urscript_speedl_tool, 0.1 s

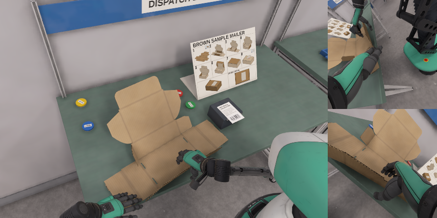R 151 917 498, -9 99 11, -60 -15 79, 67, tips 15 6 124, 21 87 125, 4 89 125, -12 89 122, -27 89 109. L -107 926 292, -1 100 0, -82 -1 -57, 29, tips 55 -104 74, 27 -143 97, 4 -154 102, -17 -145 97, -39 -121 88. Base. Camera 1834, 5 74 67, 100 -7 0

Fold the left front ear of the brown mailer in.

speedl(in_tool([-0.061, -0.004, -0.004, -0.14, 0.02, 0.00]), a=5) # right
rq_move(97) # right
set_thumb([0.000, -0.026, 0.000]) # right
set_index([0.000, 0.000, 0.000]) # right
set_middle([0.000, 0.009, 0.002]) # right
set_ring([0.000, -0.016, 0.000]) # right
set_little([0.002, -0.011, 0.002]) # right
speedl(in_tool([0.109, -0.012, 0.008, -0.02, 0.02, 0.18]), a=5) # left
rq_move(176) # left
set_thumb([0.000, 0.000, 0.000]) # left
set_index([0.000, 0.000, 0.000]) # left
set_middle([0.000, 0.000, 0.000]) # left
set_ring([0.000, 0.000, 0.000]) # left
set_little([0.000, 0.000, 0.000]) # left
set_base([0.000, 0.000, 0.00])
